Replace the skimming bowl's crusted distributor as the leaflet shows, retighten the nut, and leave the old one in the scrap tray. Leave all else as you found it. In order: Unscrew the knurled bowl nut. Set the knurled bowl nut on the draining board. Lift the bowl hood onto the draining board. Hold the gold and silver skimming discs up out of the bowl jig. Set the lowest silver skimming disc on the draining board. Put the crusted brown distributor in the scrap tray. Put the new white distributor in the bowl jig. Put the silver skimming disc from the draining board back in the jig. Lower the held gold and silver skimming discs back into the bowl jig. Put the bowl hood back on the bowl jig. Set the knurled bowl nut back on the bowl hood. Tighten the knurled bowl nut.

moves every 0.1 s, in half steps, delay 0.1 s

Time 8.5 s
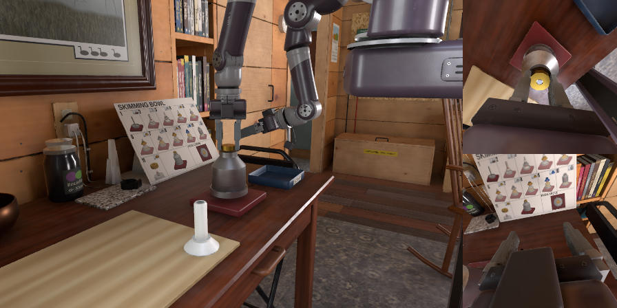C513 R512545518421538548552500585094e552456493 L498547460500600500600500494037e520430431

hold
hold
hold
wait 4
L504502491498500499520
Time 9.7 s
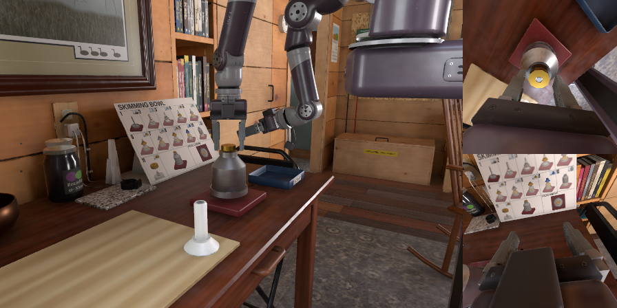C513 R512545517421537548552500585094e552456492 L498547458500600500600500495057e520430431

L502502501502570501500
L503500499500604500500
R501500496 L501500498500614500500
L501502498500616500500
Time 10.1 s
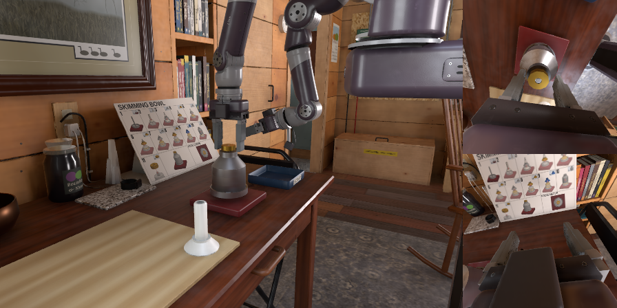C513 R512545517421537548552500585094e552456492 L498547459500600500577500437057e520430431

L501502498500616500500
L501502498500616500500
L501502498500616500500
L501502498500616500500
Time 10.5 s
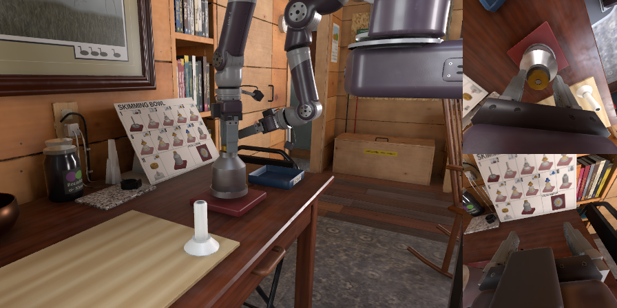C513 R512545517421537548552500585094e552456492 L498547459500600500503500400057e520430431

L501500498500614500500
L501500498500616500500
L501502498500616500500
L500502500500614500500
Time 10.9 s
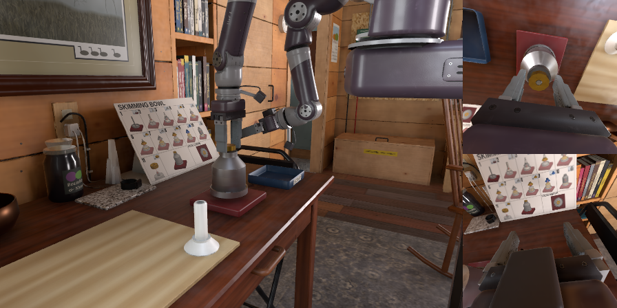C513 R512545517421537548552500585094e552456492 L498547459500600500429500430057e520430431

L503502499500616500500
L503502499500614500500
L501502498499616502500
L501502498499616502500
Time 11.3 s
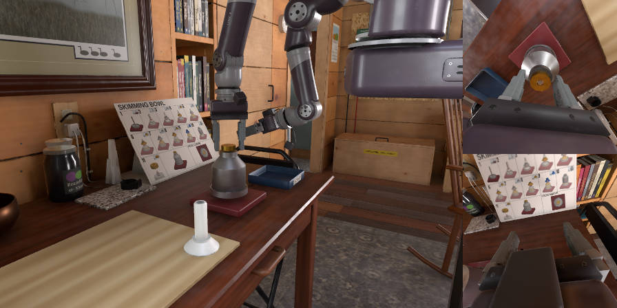C513 R512545517421537548552500585094e552456492 L498547459500600500400500506057e520430431

L501500498500616500500
L501500498500616500500
L501502498500616500500
L501502498500614500500
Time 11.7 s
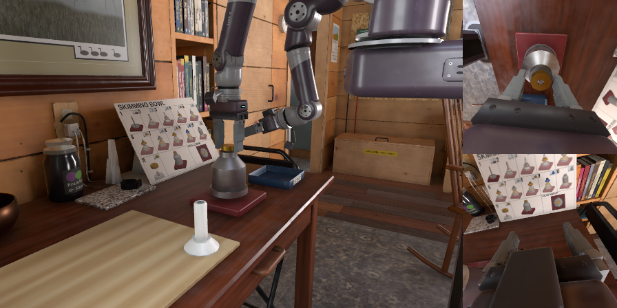C513 R512545517421537548552500585094e552456492 L498547459500600500438500579057e520430431

L501502498500614500500
L501502498500592500500
L503502499500546500500
hold
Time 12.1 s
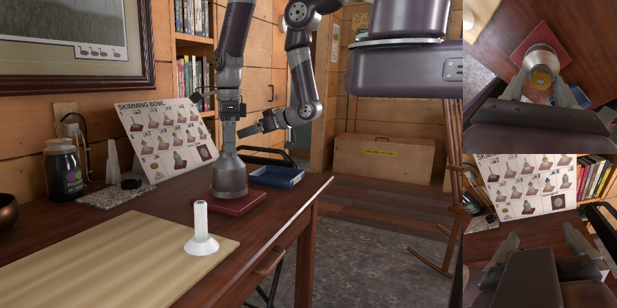C513 R512545517421537548552500585094e552456492 L498547459500600500495501600057e520431431

L501502498502500501500
L501502498502500501469
L501500498500500500500
hold
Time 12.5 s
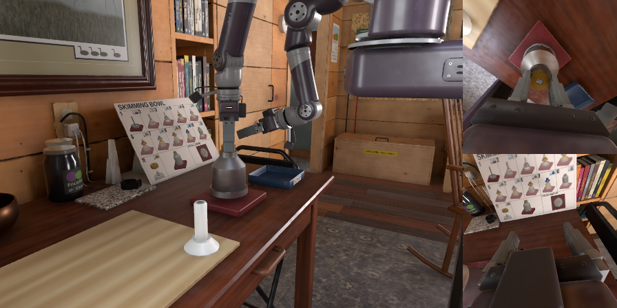C513 R512545517421537548552500585094e552456492 L498547459500600500496500600037e520431431

hold
L502500494500474500500
L502500494500430500500
L502500494500398500500
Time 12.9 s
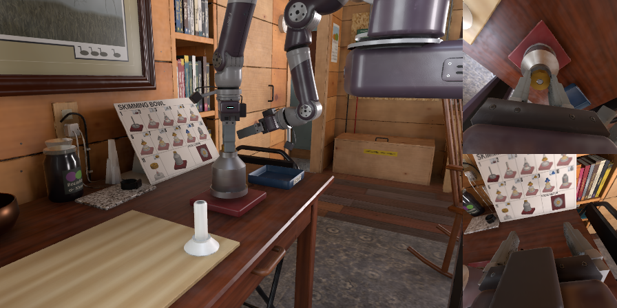C513 R512545517421537548552500585094e552456492 L498547459500600500474500596037e520431431

L502500494500386500500
L502500494500384500500
L502500494500382500500
L503500493500382500500
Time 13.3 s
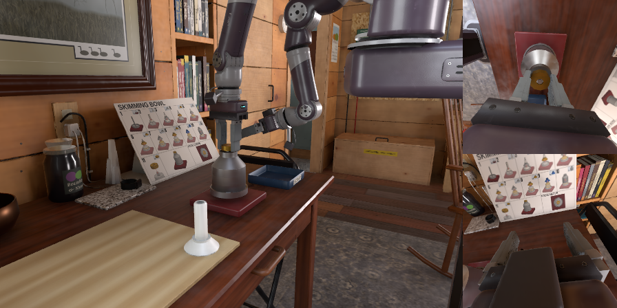C513 R512545517421537548552500585094e552456492 L498547459500600500412500547037e520431431

L503500493500382500500
L503500493500382500500
L503500493500382500500
L503500493500382500500
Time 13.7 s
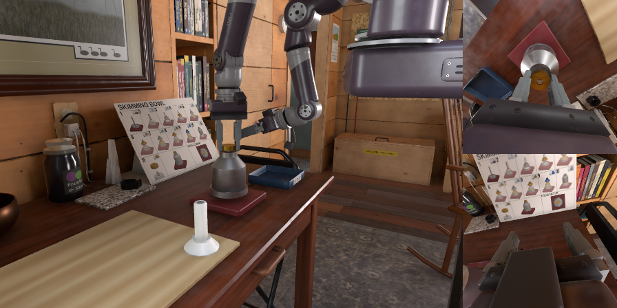C513 R512545517421537548552500585094e552456492 L498547459500600500406500465037e520431431

L505500493500384500500
L505500493500382500500
L505500493500384500500
L505500493500382500500
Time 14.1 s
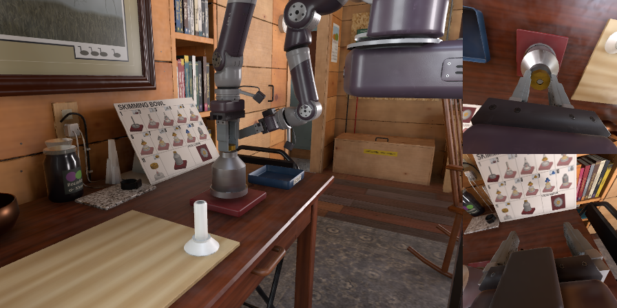C513 R512545517421537548552500585094e552456492 L498547459500600500463500407037e520431431

L504502495500382500500
L504502495500382500500
L504502495500382500500
L504502495500382500500
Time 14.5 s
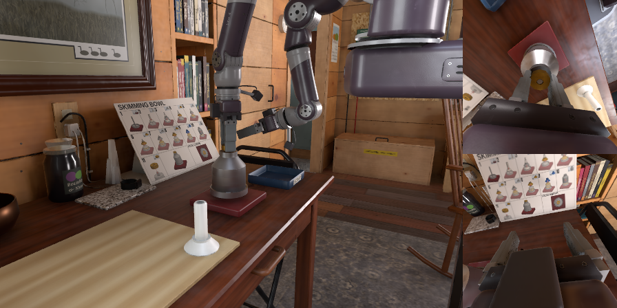C513 R512545517421537548552500585094e552456492 L498547459500600500545500411037e520431431

L504500495500384500500
L504500495500384500500
L504500495500382500500
L504500495500406500500
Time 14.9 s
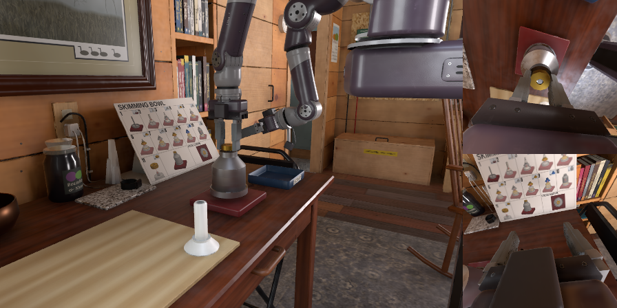C513 R512545517421537548552500585094e552456492 L498547459500600500596500473037e520431430

L504500495500452500500
L504502495500486500500
Le498488506
hold
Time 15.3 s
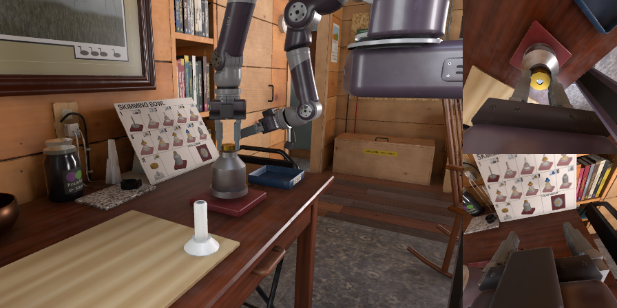C513 R512545517421537548552500585094e552456492 L498547459500600500600500494037e520430431

hold
hold
L504502495500500500520
hold
hold
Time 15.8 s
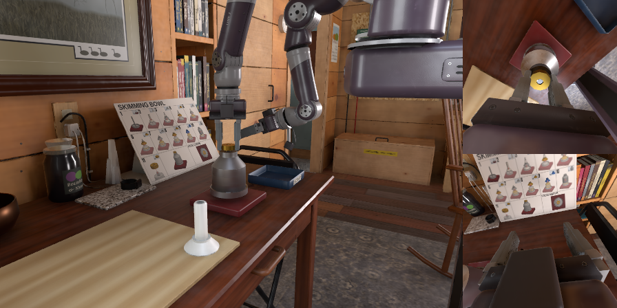C513 R512545517421537548552500585094e552456492 L498547459501600500600499494054e520430431

L500500500
L500500500500524500500
L500500500500568500500
L501502498502602501500
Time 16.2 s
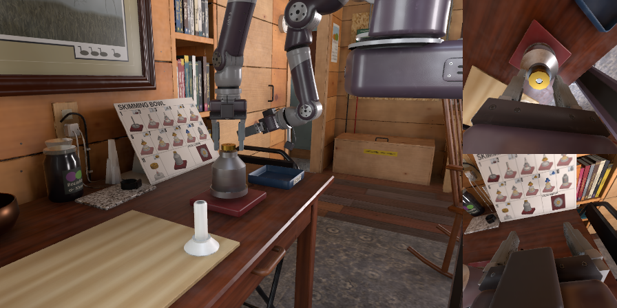C513 R512545517421537548552500585094e552456492 L498547459500600500598499481057e520430431

L501502498502614501500
L501500498500616500500
L501500498500616500500
L501502498500614500500
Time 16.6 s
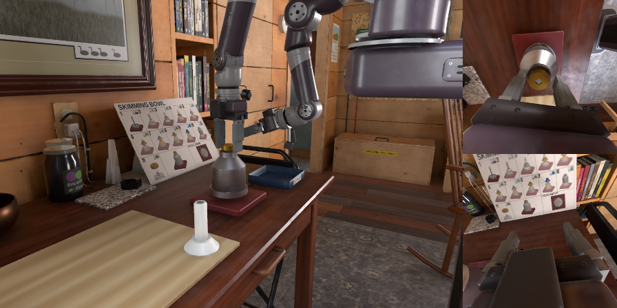C513 R512545517421537548552500585094e552456492 L498546459500600500554500416057e520430431

L501502498500616500500
L501500498500616500500
L501500498500616500500
L503502499500614500500
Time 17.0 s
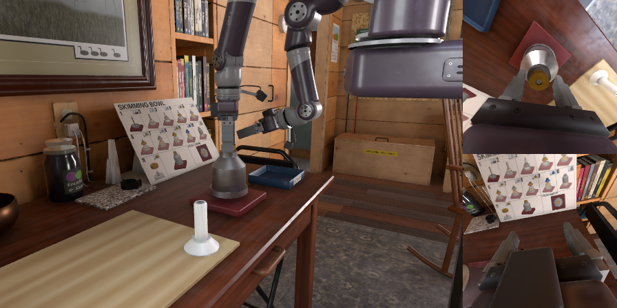C513 R512545517421537548552500585094e552456492 L498546459500600500473500404057e520430431

L503502499500616500500
L501502498500616500500
L501500498500616500500
L501502498500616500500
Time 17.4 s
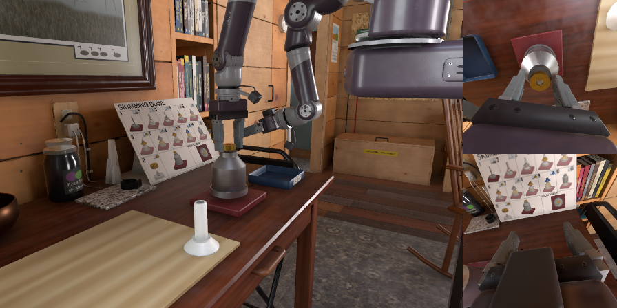C513 R512545517421537548552500585094e552456492 L498546459500600500410500456057e520430431

L501502498500616500500
L501502498500616500500
L501500498500616500500
L501500498502614501500
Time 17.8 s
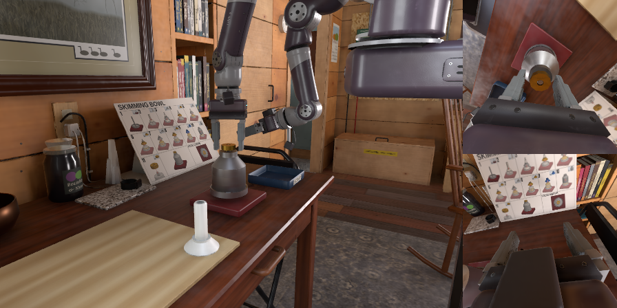C513 R512545517421537548552500585094e552456492 L498547459500600500407501537057e520430431

L501500498502616501500
L501500498500616500500
L503500499499616502500
L503502499500590500500
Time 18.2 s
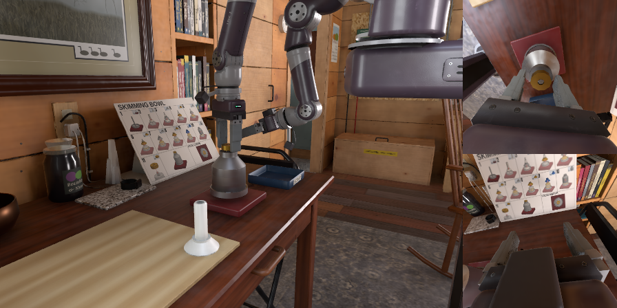C513 R512545517421537548552500585094e552456492 L498546459500600500465500594057e520430431

L501502498500546500500
hold
hold
L503502499502498501469
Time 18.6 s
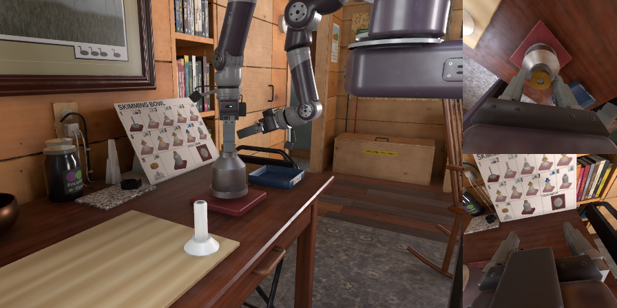C513 R512545517421537548552500585094e552456492 L498546459500600500496500600057e520430431

hold
L501500498500500500500
L501500498
hold
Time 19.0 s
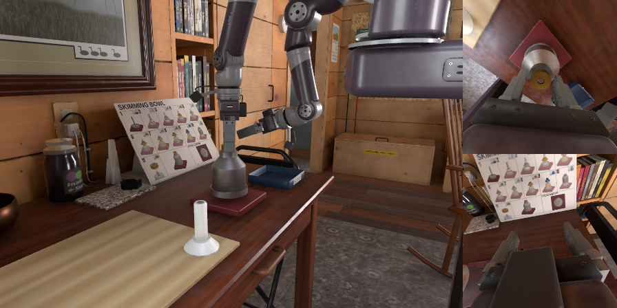C513 R512545517421537548552500585094e552456492 L498546459500600500495500600037e520430431

hold
L502502494500474500500
L502502494500430500500
L502502494500398500500
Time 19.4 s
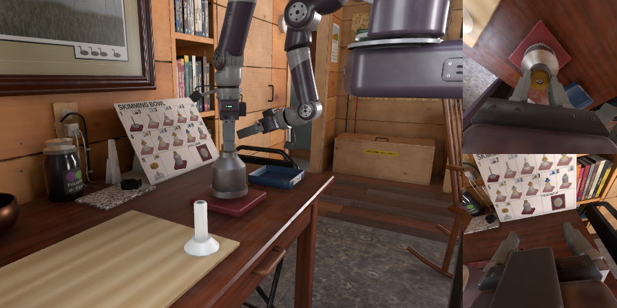C513 R512545517421537548552500585094e552456492 L498546459500600500483500598037e520430431

L502502494500386500500
L502502494500382500500
L502502494500382500500
L502502494500382500500
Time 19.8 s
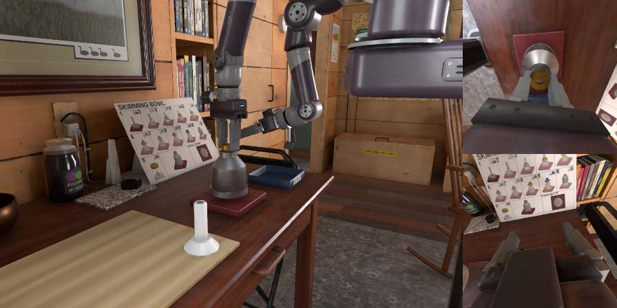C513 R512545517421537548552500585094e552456492 L498546459500600500417500555037e520430431

L502502494500382500500
L503502493500382500500
L503502493500382500500
L505502493500382500500
